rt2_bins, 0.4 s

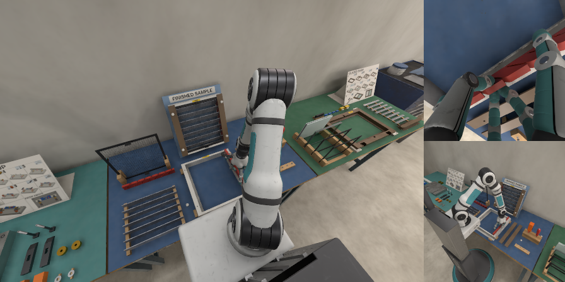R 401 -187 70, 2 1 -100, -2 -100 -1, 7, tips 0 -13 146, 91 -29 145, 7 9 146, -6 9 146, -89 -29 145. Base. Camera 13 155 922, 59 -26 -77, -40 -92 0

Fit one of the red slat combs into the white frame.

0 128 128 123 128 128 128 255 129 129 129 128 128 128 128 128 128 127 128 129 128 128 128 128 128 128
